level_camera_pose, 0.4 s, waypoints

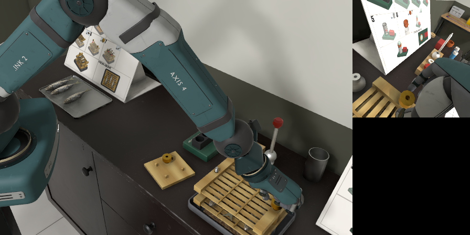R 234 631 527, 10 94 32, 83 10 -55, 23, tips 15 20 124, 15 74 125, 7 44 74. Base. Camera 1597, 0 60 80, 100 -1 0
R558658382510594532583510445023t500500500i500500500m500500500 B500500500

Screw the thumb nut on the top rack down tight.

R559658382491599508597510480024m500500499
